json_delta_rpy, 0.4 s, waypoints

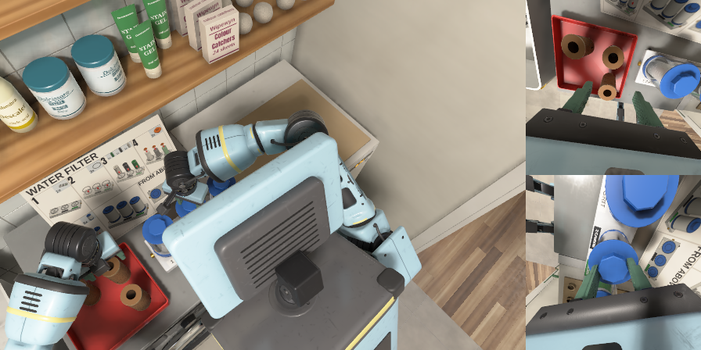R 488 6 186, 0 0 -100, 87 50 0, 48. L 466 273 237, 0 0 -100, -2 -100 0, 72. Base. Camera 85 157 1164, 31 -34 -89, -66 -75 6

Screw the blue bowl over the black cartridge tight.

{"right": {"position": {"x": 0.5, "y": -1.4, "z": 0.4}, "rotation": {"roll": -0.3, "pitch": -0.2, "yaw": -6.2}, "grip": 0.35}, "left": {"position": {"x": 0.2, "y": 0.3, "z": 0.4}, "rotation": {"roll": 0.0, "pitch": -0.3, "yaw": 0.1}}, "base": {"forward": -1.0, "left": -0.1, "turn_left": 0.0}}
